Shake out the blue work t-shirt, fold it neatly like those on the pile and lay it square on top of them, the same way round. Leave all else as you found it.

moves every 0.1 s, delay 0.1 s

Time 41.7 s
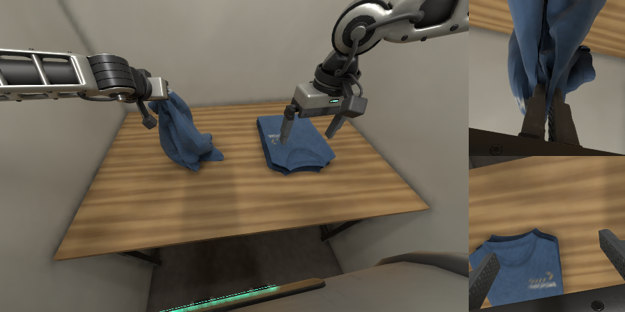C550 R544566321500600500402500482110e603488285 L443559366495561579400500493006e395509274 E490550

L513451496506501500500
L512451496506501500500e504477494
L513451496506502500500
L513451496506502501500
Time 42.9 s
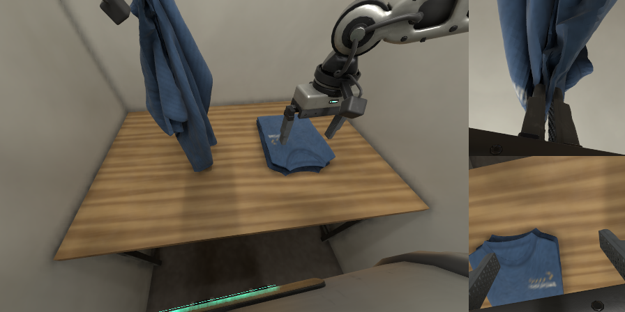C550 R544566321500600500402500482110e603488285 L457497361500538593400500500006e401486266 E490550

L508451494509501499500
L508450492508501500500
L508449492508501500500
L508450494508501499500
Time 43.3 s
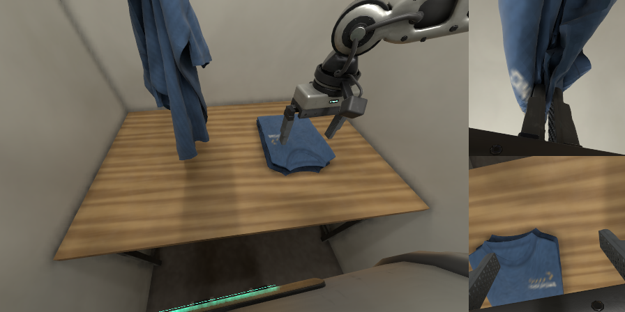C550 R544566321500600500402500482110e603488285 L460476358501527596400500501006e404480263 E490550

L508450495509502499500
L508450495509502500500
L507450494509501500500e513485494
L506453493508501500500
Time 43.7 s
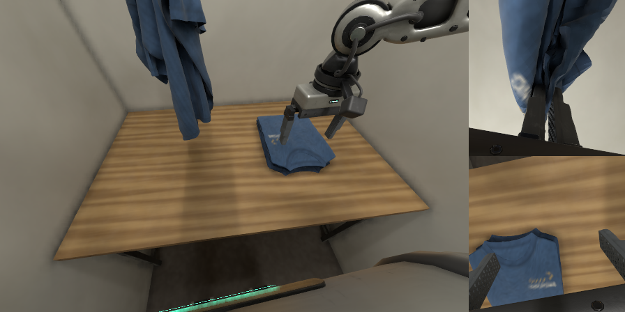C550 R544566321500600500402500482110e603488285 L464455356503515599400500503006e409475261 E490550

L505463494506501500500
L503477497504501500500
L501489500
L500496500
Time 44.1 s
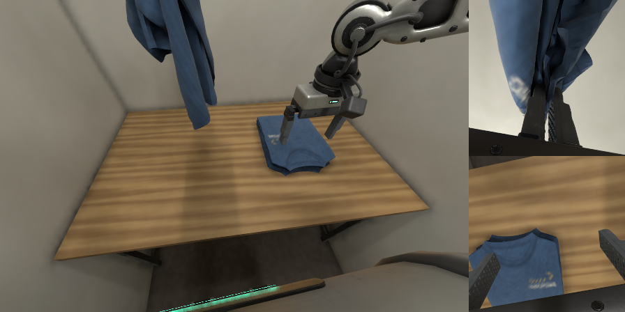C550 R544566321500600500402500482110e603488285 L465444354504509599400500504006e411472261 E490550

hold
hold
hold
hold
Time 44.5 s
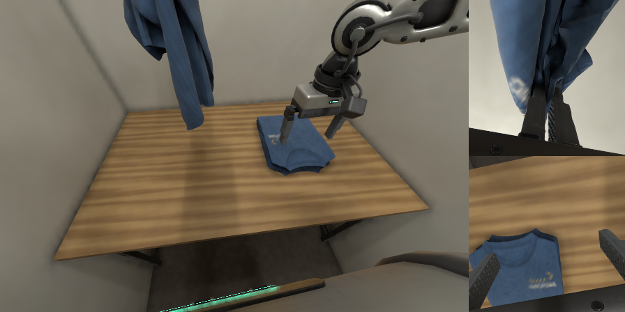C550 R544566321500600500402500482110e603488285 L465444354504509600400500504006e412472260 E490550

hold
hold
E503493
E512471
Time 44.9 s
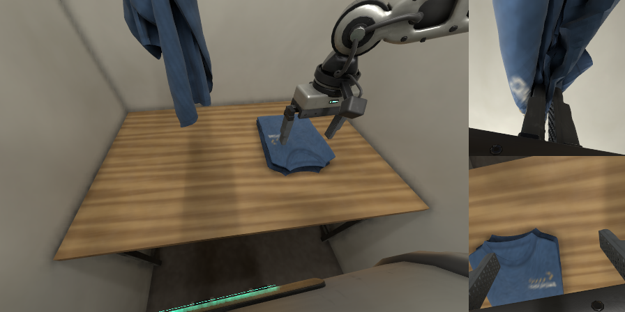C549 R545566321500600500402500483110e603488285 L465444354505509599400500505006e412472261 E490550

E525438
E537409
E542395
E539404
